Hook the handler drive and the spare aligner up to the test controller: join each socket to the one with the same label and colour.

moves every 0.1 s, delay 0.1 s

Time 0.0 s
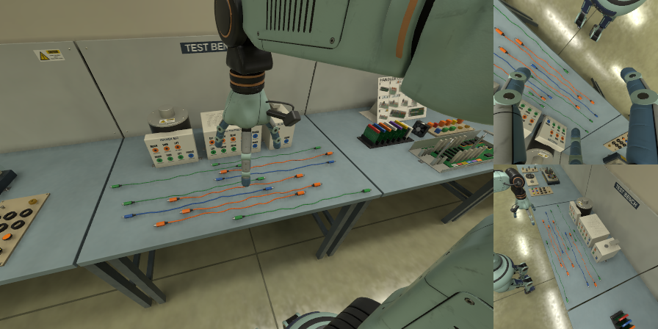C542 R500569334500600500412500453142t500418647i571541647m429541647e543509259 E472542

hold
B504501497
B514502491
B528503482
B541505473
B551506466
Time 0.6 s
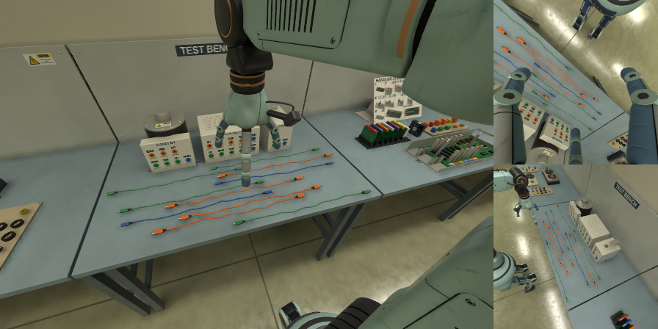C542 R500568334500600500412500453142t500418647i571541647m429541647e544509258 E472542

B558506462
B560506461
B559507461
B554506464
B548505468
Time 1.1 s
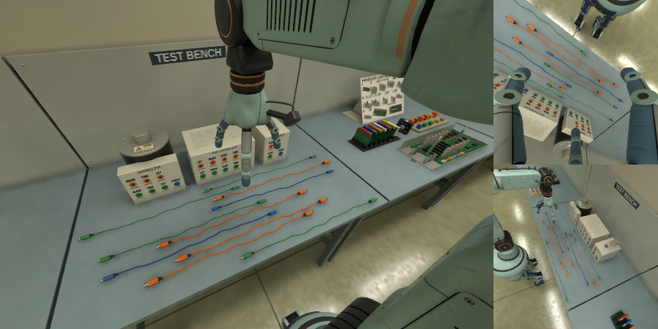C542 R500569334500600500412500453142t500418647i571541647m429541647e543509259 E472542

B538504475
B525503483
B511502492
hold
hold
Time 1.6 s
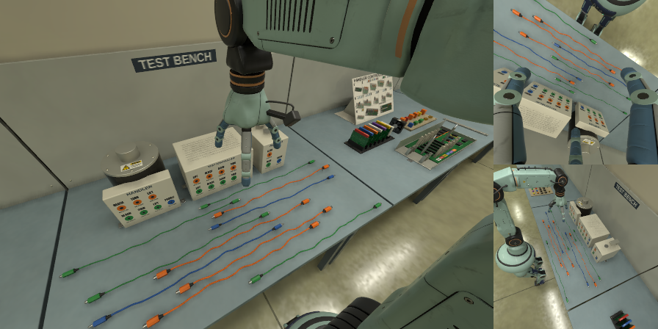C542 R500569334500600500412500453142t500418647i571541647m429541647e543509259 E472542

hold
hold
hold
hold
hold
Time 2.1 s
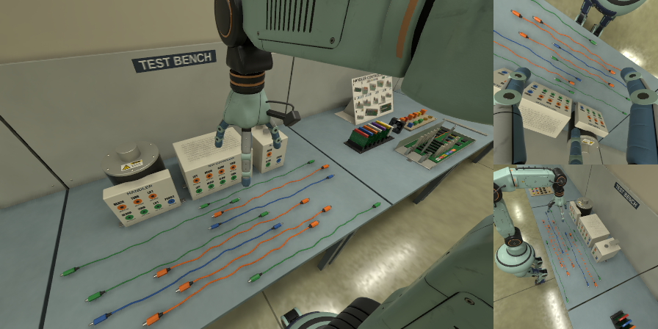C542 R500569334500600500412500453142t500418647i571541647m429541647e543509259 E472542

E502505
E511522
E521543
E526553
E520543
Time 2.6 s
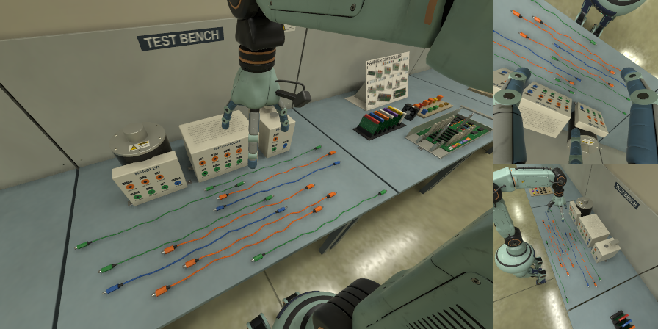C550 R507566336500600500409500459142t500418647i571541647m429541647e545506258 E476550

hold
hold
hold
hold
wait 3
R499501502500501501500
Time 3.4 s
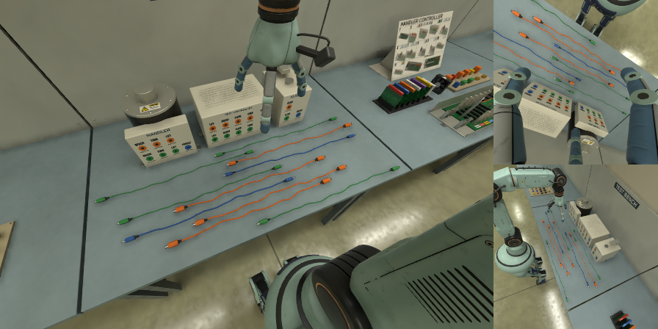C555 R511564337500600500407500462142t500418647i571541647m429541647e546504257 E478555

R496505506500503503500
R491510513501507506500
R486516522502511509500
R483521531502516512500
R482525541503521516500
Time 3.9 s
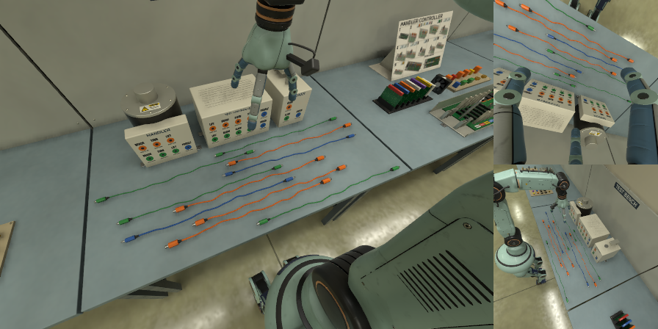C555 R506569344489599502404490475142t500418647i571541647m429541647e544505261 E478555

R484528551504527519500
R489531560504534521500
R500533568504539522500
R515535578504546523500
R534537583505553524500
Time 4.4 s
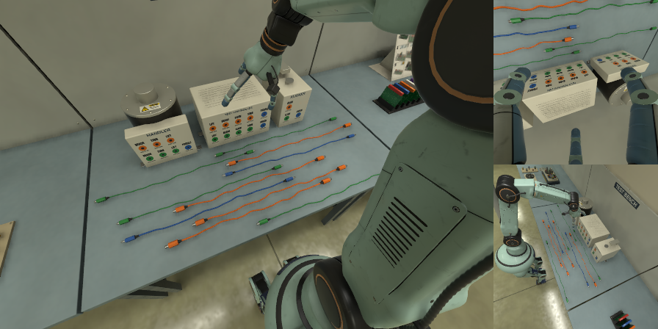C555 R500586376462589523416456530142t500418647i571541647m429541647e540508277 E478555

R555539583505558523500
R576537581506562522500
R590527576509564522500
R595514567512564522500
R594503556514562521500
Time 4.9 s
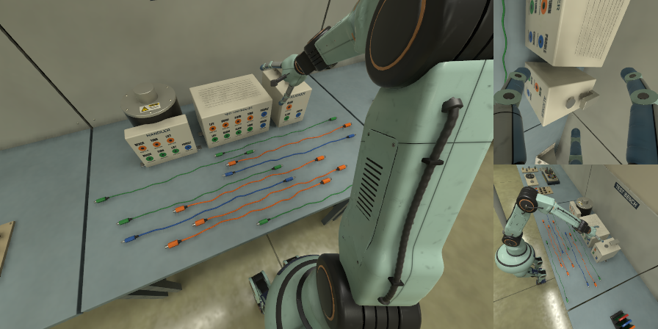C555 R537603421480570569508431572142t500418647i571541647m429541647e544517299 E478555

R590497543515559520500
R586498528514556519500
R578504512511551518500
R572511498509548517500
R562516489507543514500
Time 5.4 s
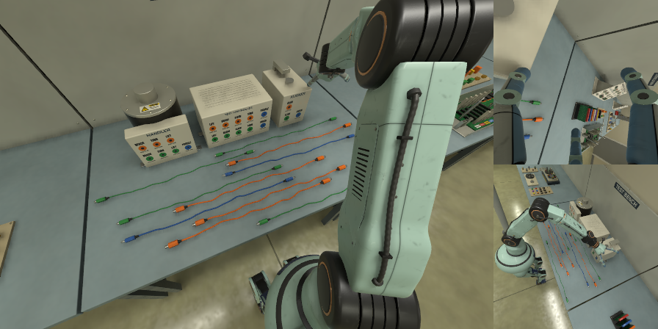C555 R585605437536556575580440506142t500418647i571541647m429541647e550527313 E478555

R549519483505538512500
R539520480503534511500
R528518480502527509500
R519515483501521507500
R512511488501514505500
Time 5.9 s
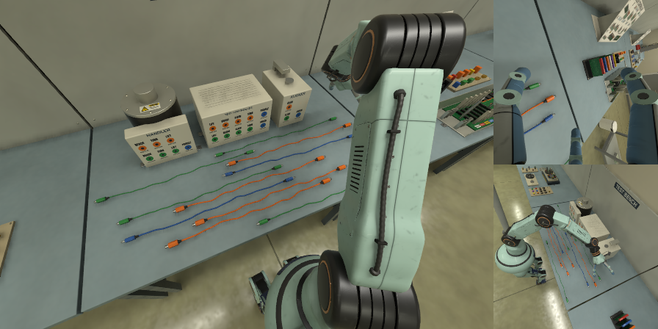C555 R608615426562562547578459452142t500418647i571541647m429541647e554535321 E478555

R506505494500507502500
R502502497500503501500
R500500500500501500500
R500500500
hold
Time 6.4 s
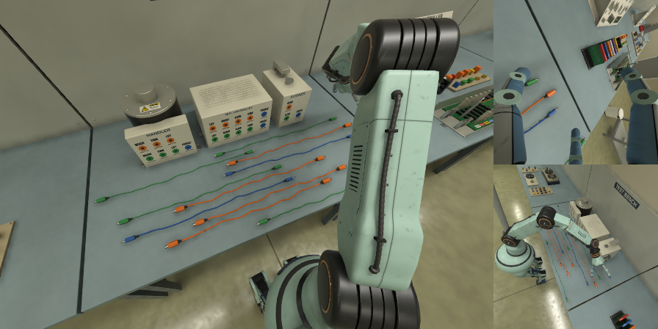C555 R610617424565564541574462444142t500418647i571541647m429541647e555536322 E478555

R500502501t500505500i496498500m504498500
R499508503
R498517504t500512500i490494500m510494500
R497526506t500510500i490494500m510494500
R496531508t500509500i491494500m509494500
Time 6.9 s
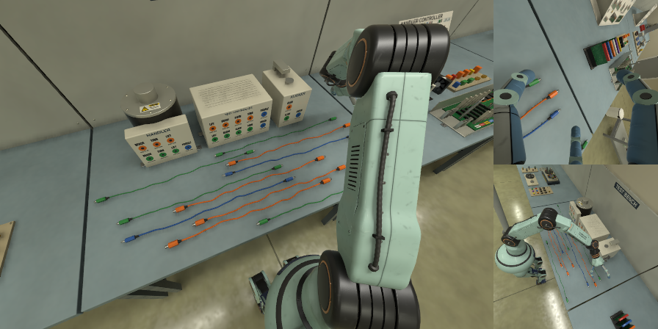C555 R610622425565564541574462444130t500427647i563537647m437537647e555539324 E478555

R496534509t500506500i491495500m509495500
R497533508t500505500i491495500m509495500
R498532508t500505500i491495500m509495500
R499530507t500506500i491495500m509495500
R499524506t500508500i490495500m510495500
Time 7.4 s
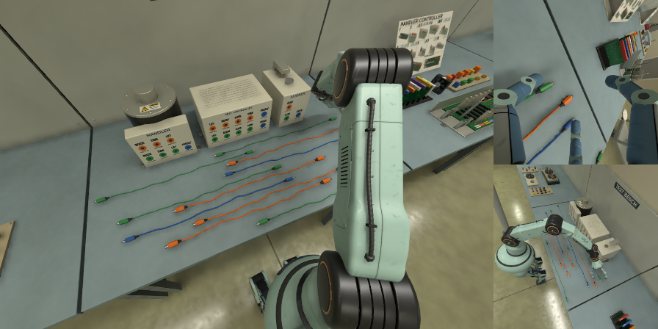C555 R608642430565564541573462444100t500438647i548528647m452528647e555552334 E478555

R499516504t500508500i490494500m510494500
R499507502t500508500i490494500m510494500
Rt500508500i490494500m510494500
R500500500t500508500i489494500m511494500
Rt500510500i489494500m511494500
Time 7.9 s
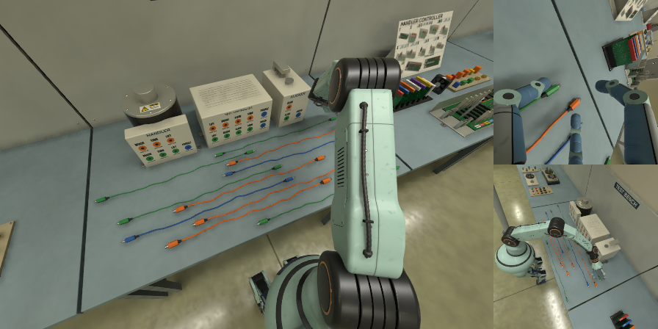C555 R608646431565564541574462444072t500450647i535520647m464521647e555556335 E478555

Rt500512500i489494500m511494500
Rt500512500i495497500m505497500
Rt500513499i495497499m505497499
Rt500513499
Rt500506498i490494496m510494496
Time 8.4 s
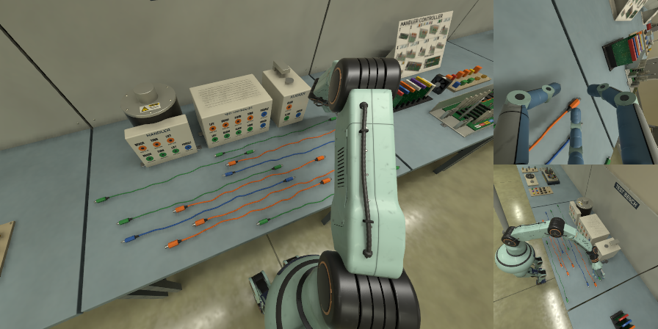C555 R608646431565564541574462444041t500469646i524514647m476514647e555556335 E478555

Rt500503500i499499500m501499500
Rt500506498i493496497m507496497
Rt500499501i503502502m497502502
Rt500503499i496498499m504498499
Rt500499501i504502502m496502502
hold
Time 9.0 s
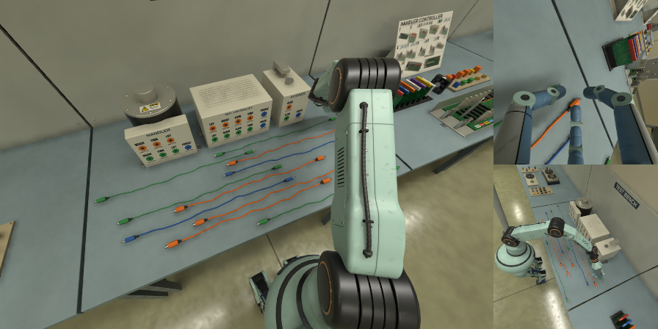C555 R608646431565564541574462444030t500474646i519511645m481511645e555556335 E478555

R500502500
R499507502
R499513505501500499500i501501500m499501500
R498519507
R497521508501499498500
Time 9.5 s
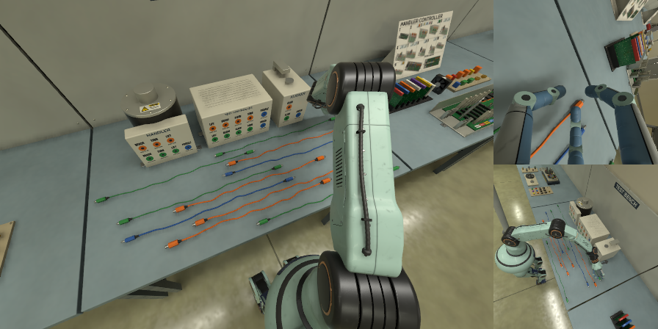C555 R608650432565563541573461444035t500474646i522513646m478513646e555558337 E478555

R497518506
R498512504501500499500
R499505502
hold
R500500500
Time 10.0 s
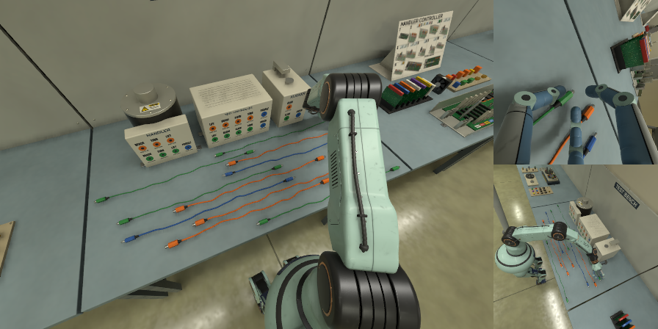C555 R606657435566562542573461444036t500474646i522513646m478513646e555566340 E478555

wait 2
R500502500
R500504501
R500505501
R500504500
R500503500
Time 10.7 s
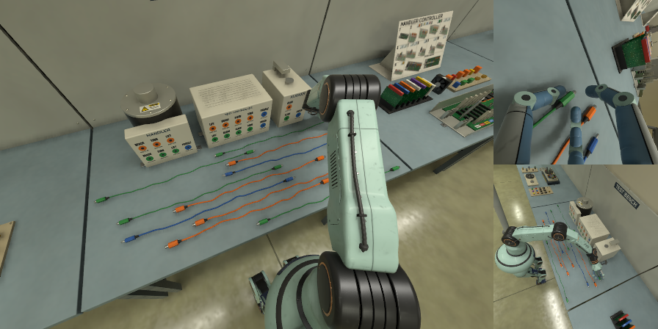C555 R607658435566562542573461444036t500474646i522513646m478513646e555567340 E478555

R500502500
R500502500
R500503499
R500503499
R500503500
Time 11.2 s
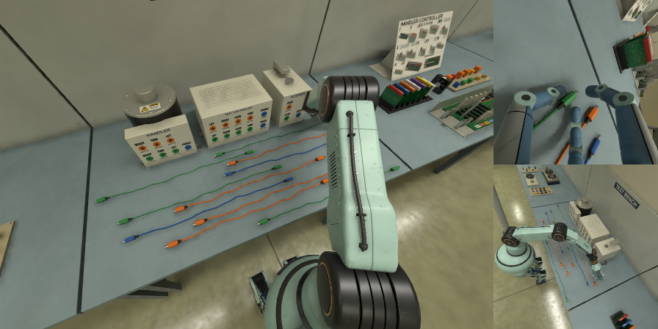C555 R606660435566562543573461444036t500474646i522513646m478513646e555568340 E478555

hold
R500502500
R500502500
R500502500
R500502500
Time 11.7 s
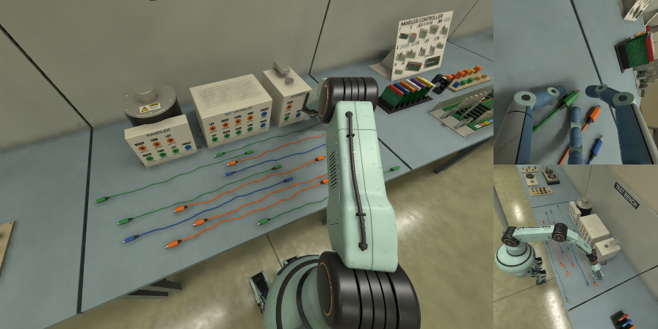C555 R607661435566562542573461444036t500474646i522513646m478513646e555568341 E478555

hold
R500502500
R500502500
R500500500
Rt500499501
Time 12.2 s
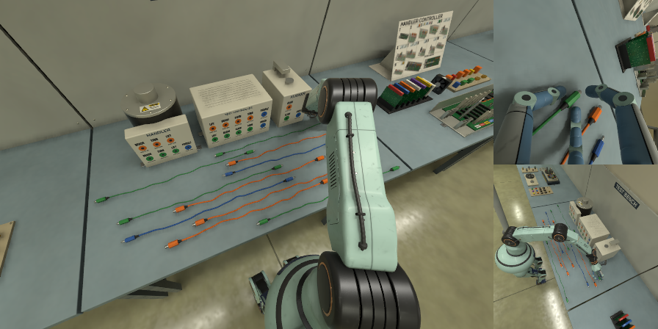C555 R606661435566562543573461444035t500475646i522513646m478513646e555569341 E478555

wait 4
R500501499t500502500i498499500m502499500
R500502499t500504499i496497499m504497499
Rt500512495i485491493m515491493
R500502500t500521490i474485485m526485485
Rt500522489i474485483m526485483
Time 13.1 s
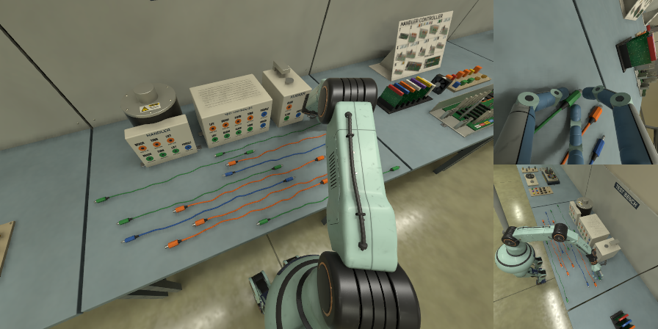C555 R606662435566562542573461444009t500485642i509505641m490507642e555569341 E478555

Rt500515493i484491490m517489489
Rt500507498i495499499m508492495
Rt500502501i501502503m502495500
Rt500489505i509507509m492501506
Rt500490504i507506508m494500506
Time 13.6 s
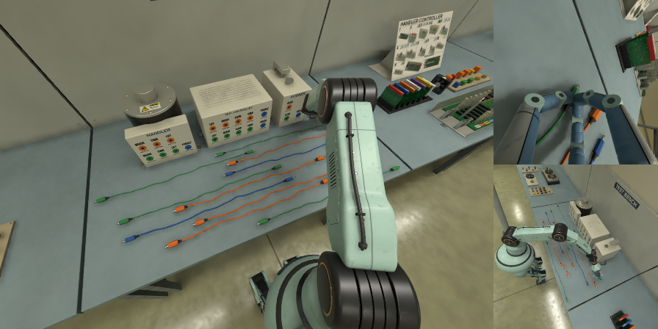C555 R606662435566562543573461444000t500489643i504501639m494507642e555569341 E478555

Rm496499504
Ri499500502m500498502
Ri497498501m502496501
Ri496498500
Ri496497500m504496500
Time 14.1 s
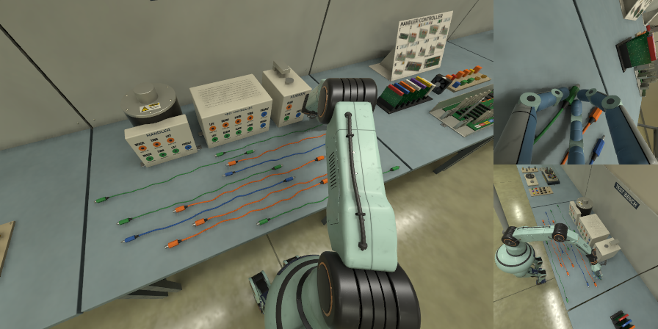C555 R606662435566562542573461444011t500480646i509505647m492506647e555569341 E478555

Ri495497500m499499500
Rt500503499i495497497m505496497
Rt500514494i483491488m518489487
Rt500523488i474485476m528483476
Rt500525485i472485473m531481471
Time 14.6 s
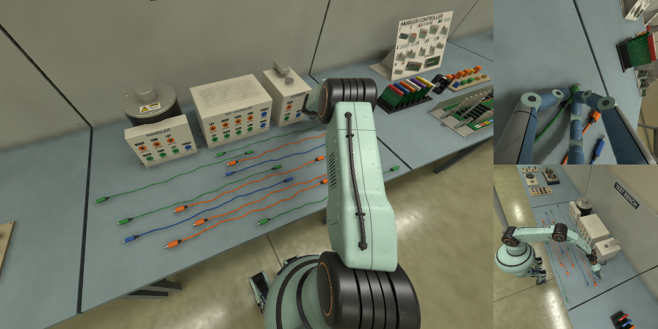C555 R606662435566562542573461444004t500483645i504500645m494505646e555569341 E478555

Rt500521487i474488476
Rt500516491i479493484m521482480
R500500500t500498503i506508506m495494503
R500499500
R501497500t500500502
